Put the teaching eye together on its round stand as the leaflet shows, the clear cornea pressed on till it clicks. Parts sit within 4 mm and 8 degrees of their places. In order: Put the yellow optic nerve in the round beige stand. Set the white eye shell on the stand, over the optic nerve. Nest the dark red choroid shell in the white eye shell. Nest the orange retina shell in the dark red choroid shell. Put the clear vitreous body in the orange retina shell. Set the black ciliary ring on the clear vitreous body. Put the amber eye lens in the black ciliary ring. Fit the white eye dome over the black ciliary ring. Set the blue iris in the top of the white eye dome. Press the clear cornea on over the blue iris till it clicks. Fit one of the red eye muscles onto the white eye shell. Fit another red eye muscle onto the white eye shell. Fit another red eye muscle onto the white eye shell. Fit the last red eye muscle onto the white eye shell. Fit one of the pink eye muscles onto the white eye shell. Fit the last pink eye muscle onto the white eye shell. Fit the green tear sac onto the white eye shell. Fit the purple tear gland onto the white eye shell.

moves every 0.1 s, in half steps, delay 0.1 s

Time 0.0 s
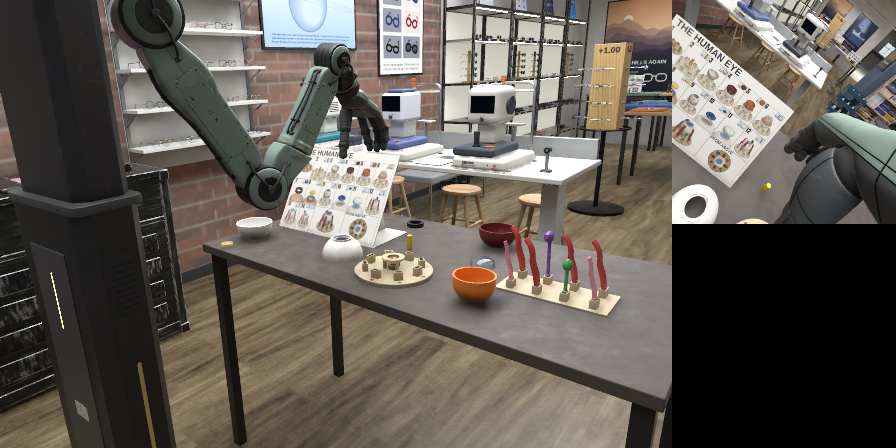C516 R513546584500600501561499579115t519487648i527625649m505626650r484626645e454557530

hold
Rm500498500
Ri497500500m500477498r500488501
Ri495500500m501448482r500451492
Ri493500499m502437455r502430465
Rm502455450r503442438
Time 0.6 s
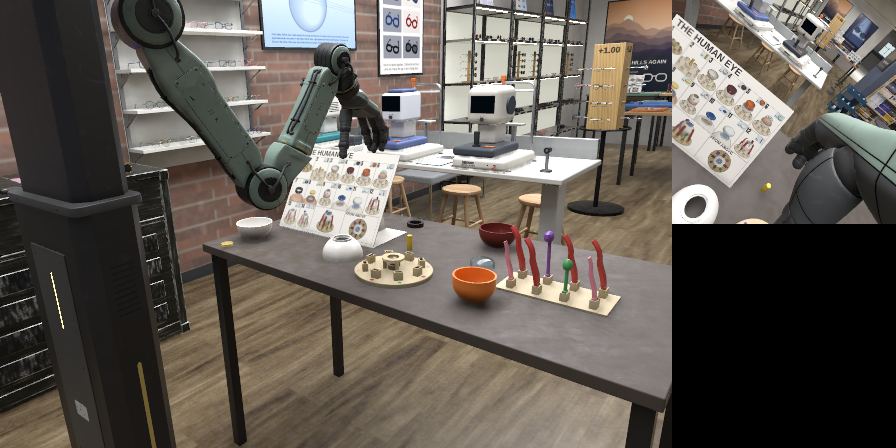C516 R513546584500600501561499579098t519487648i523624649m506584639r483590642e454557530

Rm502481466r503474446
Rm501496487
Rm500499493r500500492
Ri500501500m500500494
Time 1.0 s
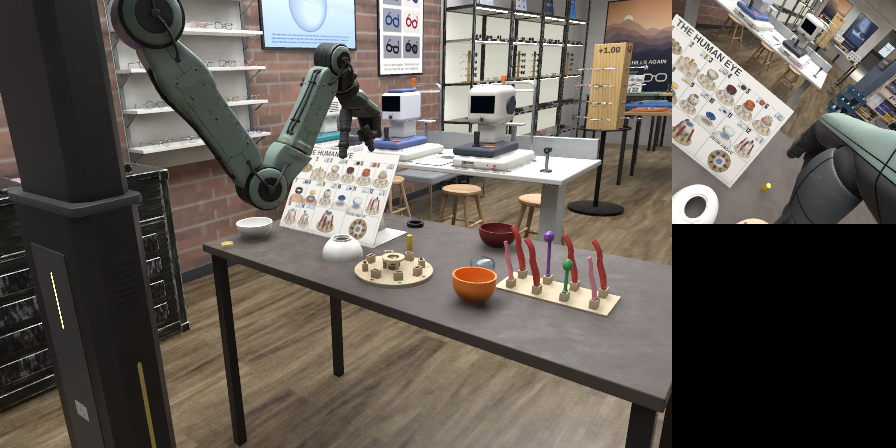C516 R513546584500600501561499579081t520487647i520621650m508553595r486548581e454557530

R509516504t500503501i500497500
R525538511t500507501i500493500
R541560517t500510501i500491500
R553576523t500511500i500491500
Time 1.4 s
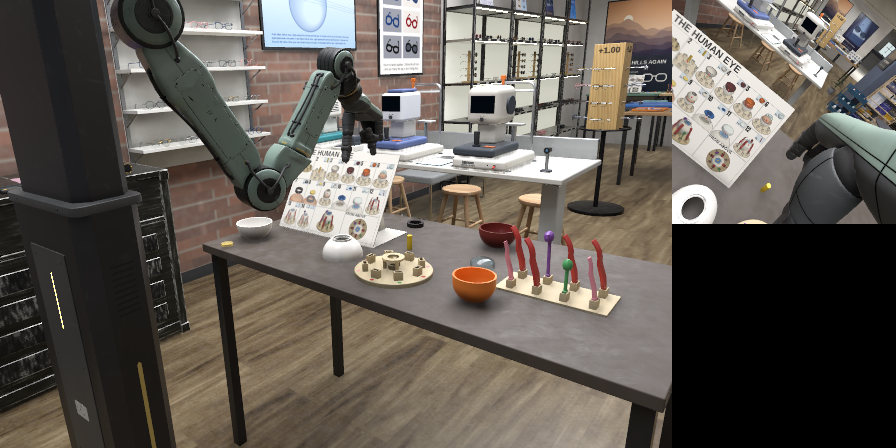C516 R516550585500600501561499579075t520490648i520617650m508553590r486548580e454558529

R557584526t500510500i500490500
R557584526t500510500i500490500
R557584526t500510500i500490500
R557584526t500511500i500490500
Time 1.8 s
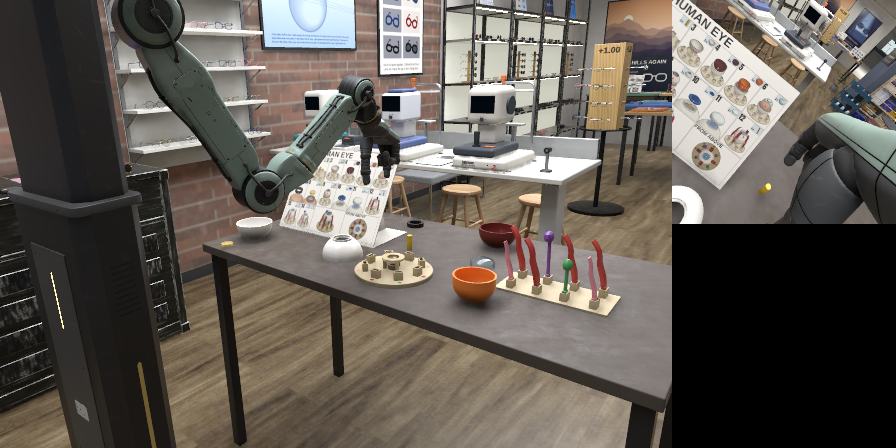C516 R528568590499600500561501579055t520504649i520604650m508553589r486548580e453559528

R557582526t500511500i500489500
R558582528t500510500i500489500
R559584525t500510500i500489500
R559584523t500510500i500495500
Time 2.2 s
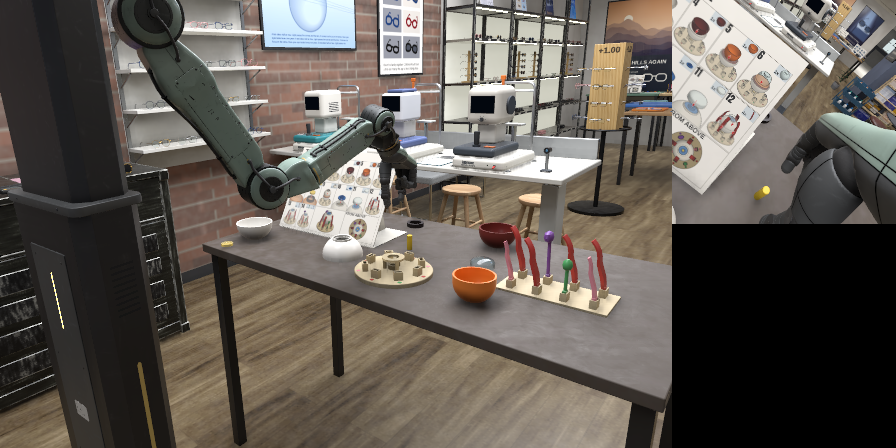C516 R542589597499600500561501579033t520519649i520589650m508553589r486548580e458555530

R548576520t500510500i500495500
R534562515t500502499i500494499r500500499
R519538510t501511497i502483496m500500497r500500497
R505514505t500501500i500499500m500500501r500501500
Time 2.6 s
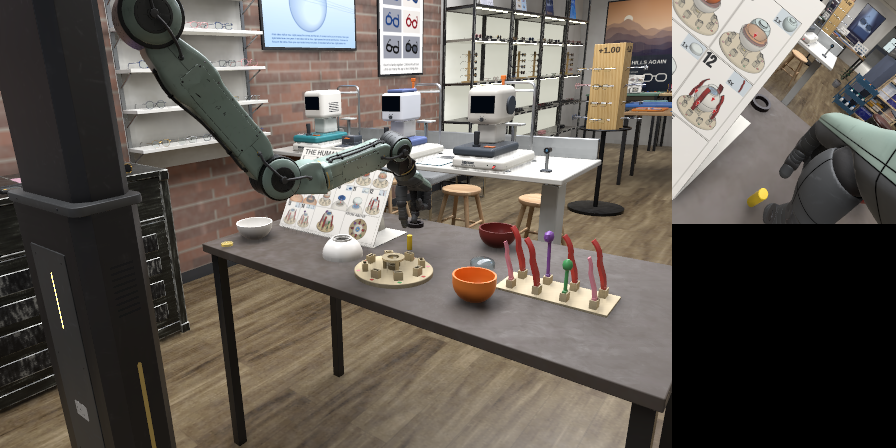C516 R552605601499600500561501579020t520528648i520581650m508553589r486548580e463552532

R500502502t500502500i500499500m500500501
Rt500510498i501493498m500500498r500500498
Rt499500501i499504501m500500501r500499500
R498508500m500500501
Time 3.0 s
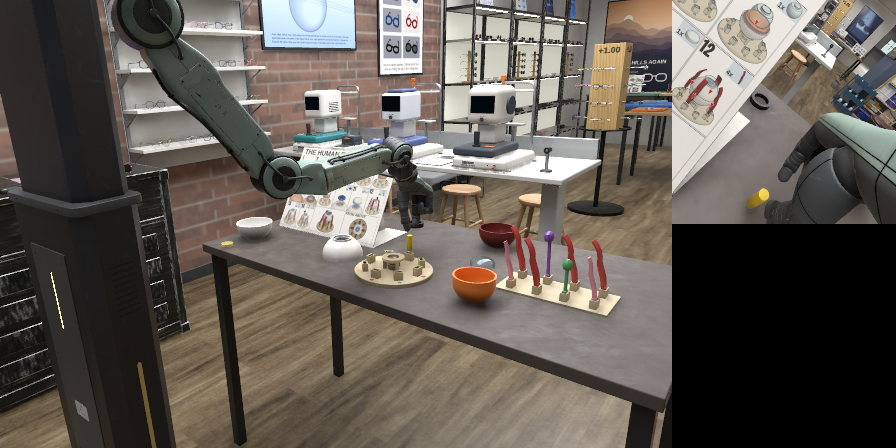C516 R552606601500600501561499579007t520537647i522572648m508552588r487549578e463552532

R493522504r500500502
R491534504t500497500
R495540503
R498532500
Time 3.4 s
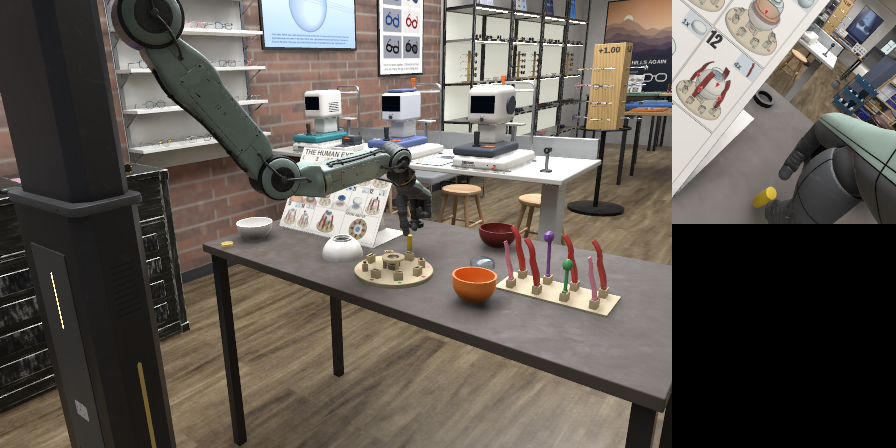C516 R551611602500600501561499579017t519531649i520581650m508553590r486548580e462553532

hold
hold
R500500500
hold
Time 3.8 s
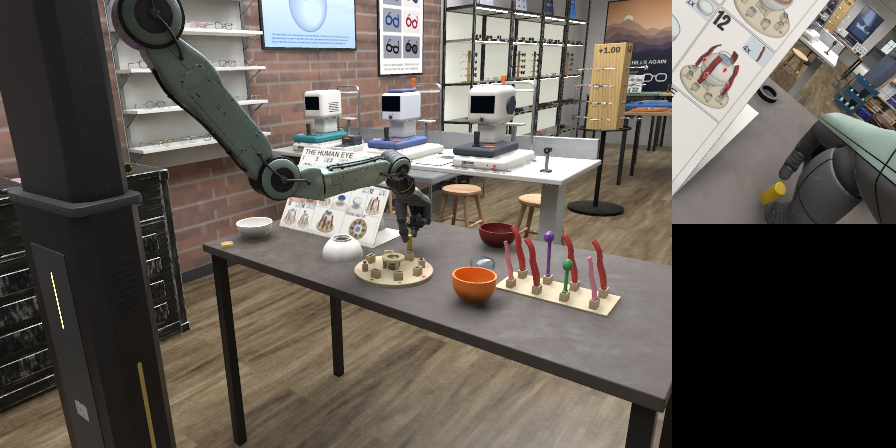C516 R551614602500600501561499579017t519530648i520581650m508553590r486548580e462553532

Ri500499500
R502500500t500504500i500496500
R502502500t501505500i501495500
Ri501494500
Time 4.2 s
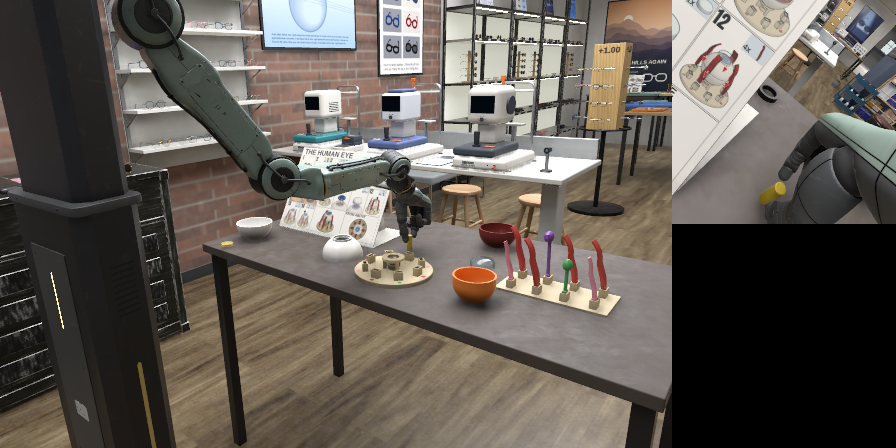C516 R551614602500600501561499579013t519533648i520578650m508552590r486548580e462553532

Rt500504500i501494500
Ri501495500
Rt500503500i501495500
Rt500503500i500495500
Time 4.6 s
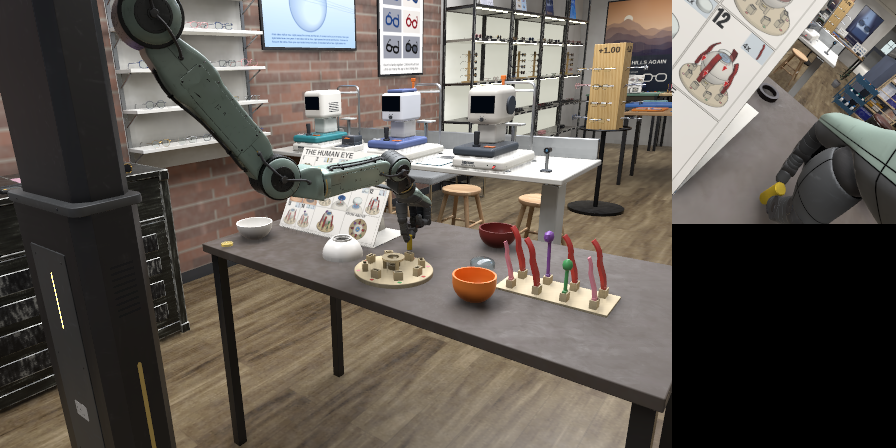C516 R551615602500600501561499579006t520537648i522571650m508552590r486548580e462553532

Rt500504500i500495500
Rt500502500i500497499
Rt500507498i501493497m500500497r500500497
Rt501512496i502488495m500500496r500500496
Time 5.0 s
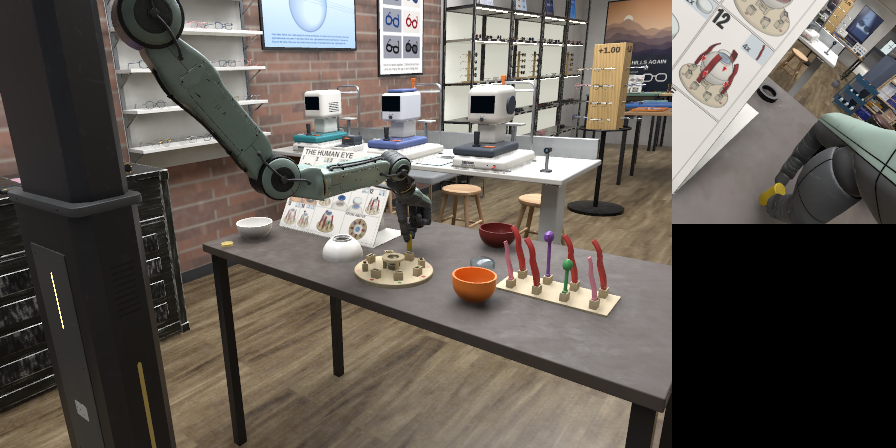C516 R551614602500600501561499579004t519538649i521569650m508553589r486548579e462553532

hold
R500496500t502513496i502487496m500500496r500500497
R500488500i502488496m500500496r500500497
R500468500m500500496r500500497
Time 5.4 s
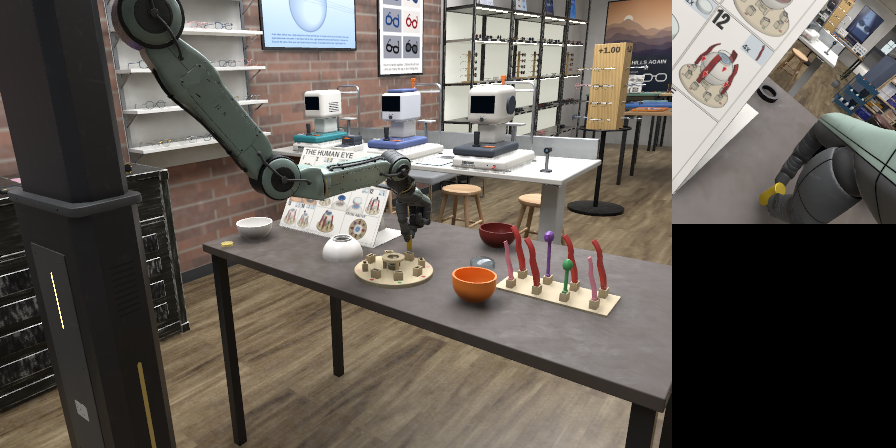C516 R551613602500600501561499579003t519539648i522569650m508553583r487548574e462553532

R500444500m500500496r500501497
R498450500m500500496r500501497
R498478500
Rm500500497r500501497
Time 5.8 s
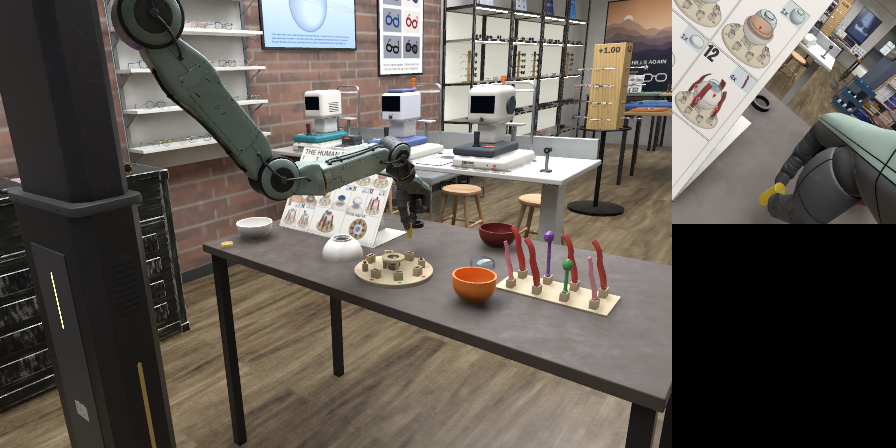C516 R551605602501600501561499579003t519539648i522569650m508553579r486549571e462553532

hold
Rm500501498r500501498
R494490483
R485478460m500501499r500501499
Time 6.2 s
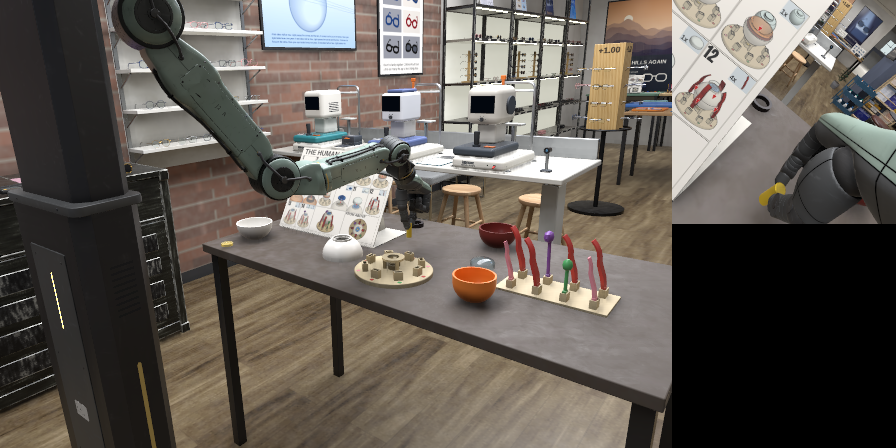C516 R551604601500600501561499579003t519539648i522569650m508554576r486551568e461553531

R477474436
R470474417
R466480407
R464488406
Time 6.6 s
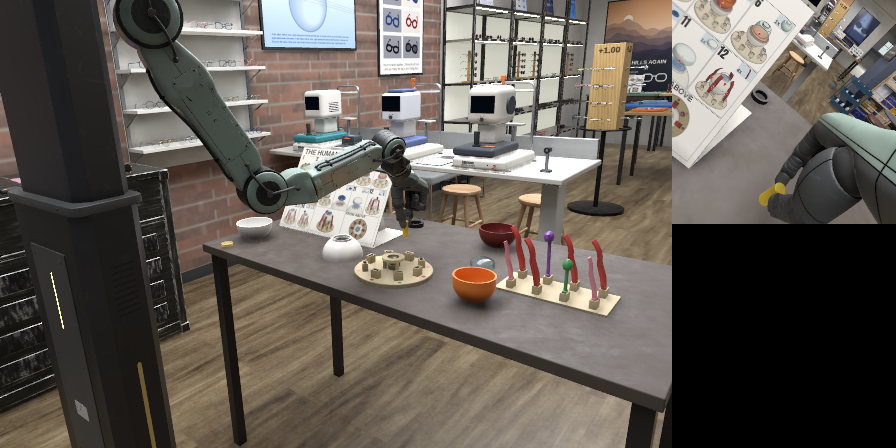C516 R544598583501600501562498579003t519539648i522569650m508554576r486551568e453560522

R462494406
R460498407
R464504418
R473510437
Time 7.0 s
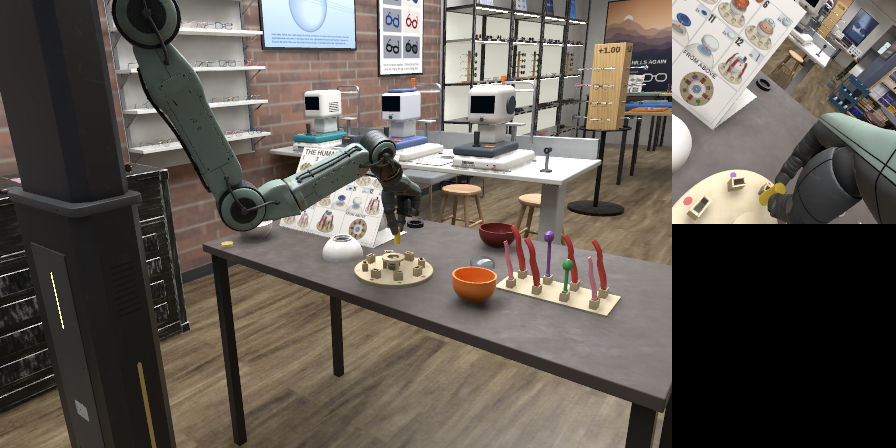C516 R536598564501600501561498579003t519539648i522569650m508554576r486551568e442565513

R485510460
R494506485
hold
hold
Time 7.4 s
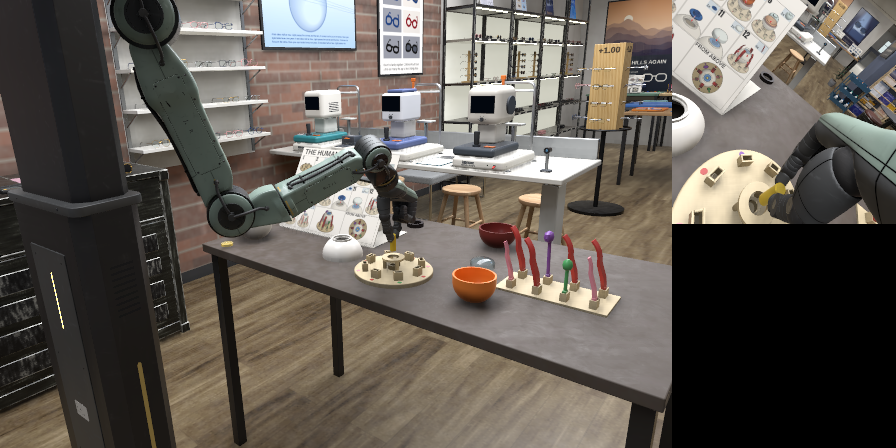C516 R534599558501600501561499579003t519539648i522569650m508554576r486551568e440566511

R500502500
R500512500
R500524498
R500528498
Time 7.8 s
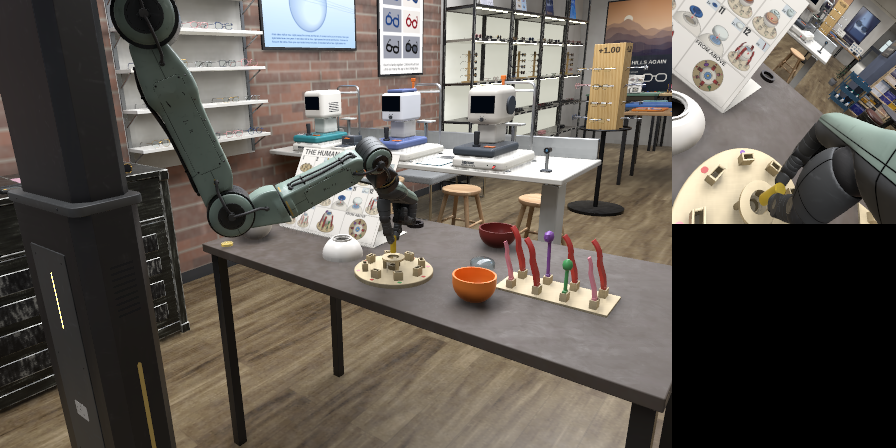C516 R534602558500600501561499579003t519539648i522569650m508554576r486551568e439567511

R500528500
R498528500
R498526500
R500522500
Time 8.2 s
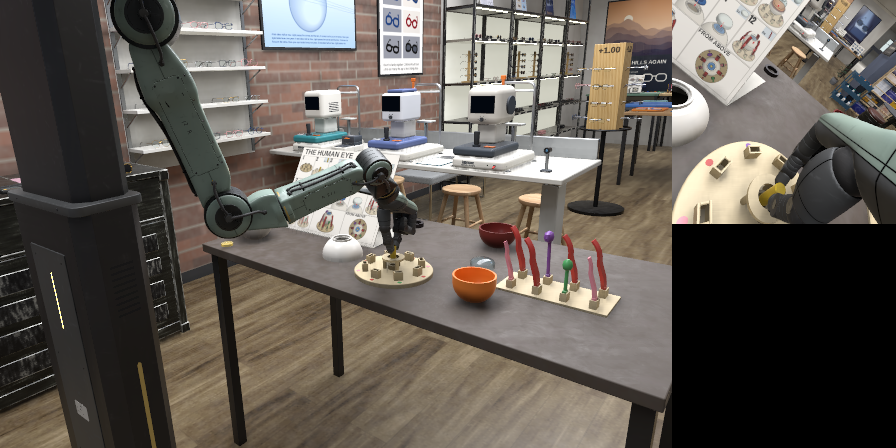C516 R534608558500600501561499579003t519539648i522569650m508554576r486551568e438567510

R502516500
hold
R500502500
hold
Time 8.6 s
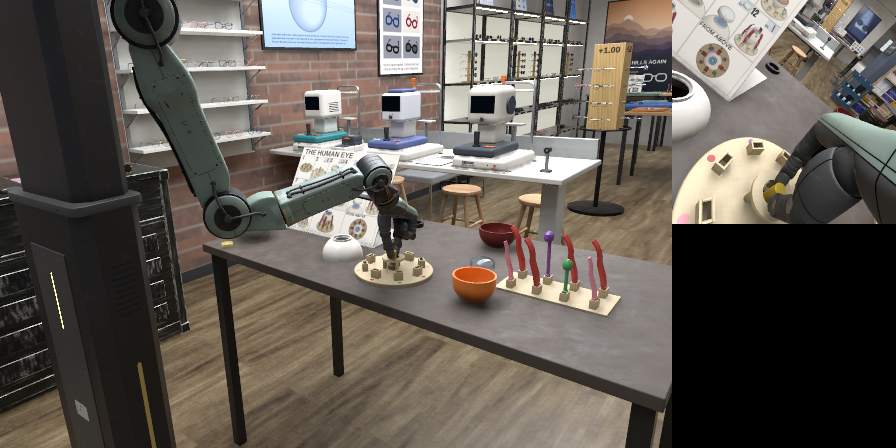C516 R534610558500600501561499579003t519539648i522569650m508554576r486551568e437567510

hold
R500502500t501506498i501494498
Rt500499500i500499500
Ri500501500
hold
Rt501500500i500502500
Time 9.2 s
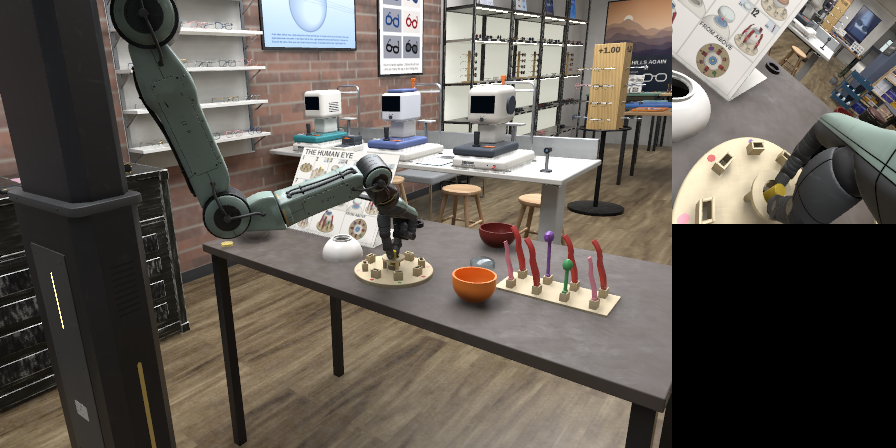C516 R534610558500600501561499579006t519537648i522569650m508554576r486551568e437567510

R500502500t500499500
Rt500495500i499507500m500500501r500500501
R500500500t500490500i498514500m500501504r500498505
R500488500t500487500i497519500m500498508r500499506
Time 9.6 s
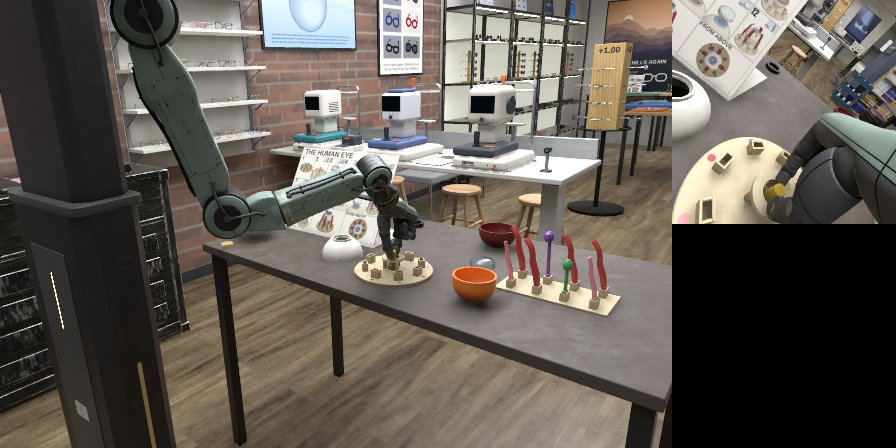C516 R534610558500600501561499579013t519532648i521575649m508554577r486551569e437567510

R500474500t500492500i497516499m500498509r500499506
R500466500t500499500i499504500r500499506
R500468500t500503501i500497501m500500505r500499505
R500480500r500499504
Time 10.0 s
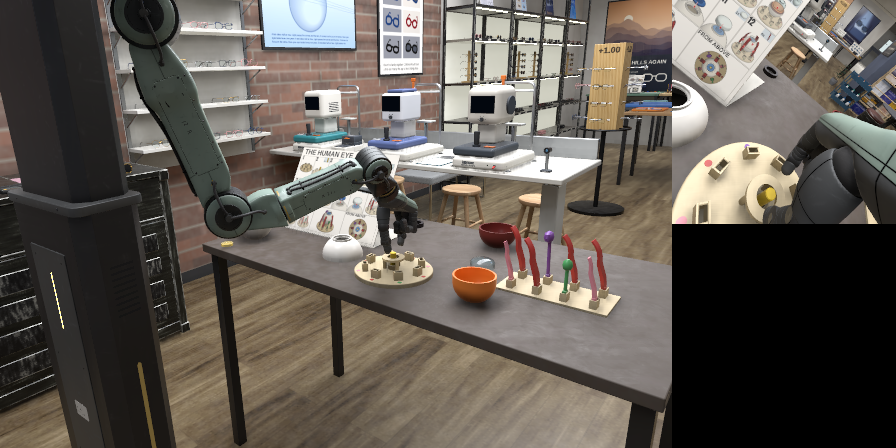C516 R534604558501600501561499579024t519526648i519587650m508552587r487549577e438567510

Rt500502500i500496500m500500503
hold
Ri500499500
hold
Rt500492502i500512500m499501505r500500502
Rt500470501i499536495m498515526r499501515
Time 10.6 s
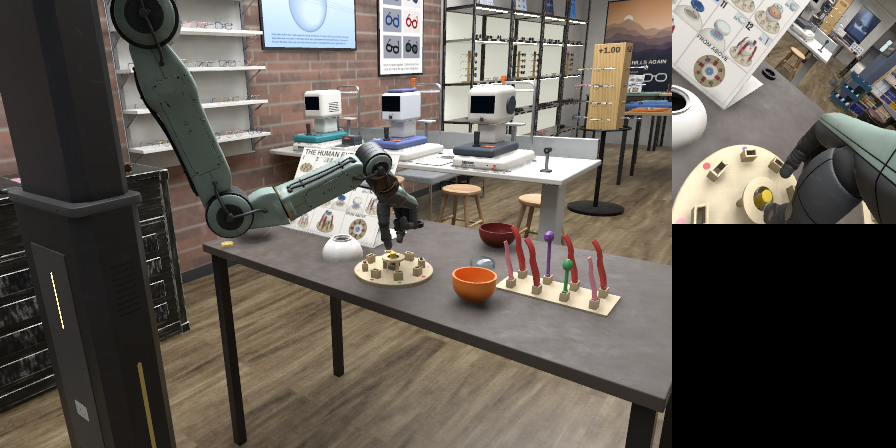C516 R534603558500600501561499579021t519528649i520585650m508552590r487548580e439567511

Rt500446490i500551487m496555545r497528546
Rt499443479i505553479m497586534r496582549
Rt498461479i505531484m499585507r498601523
Rt500481484i507517488
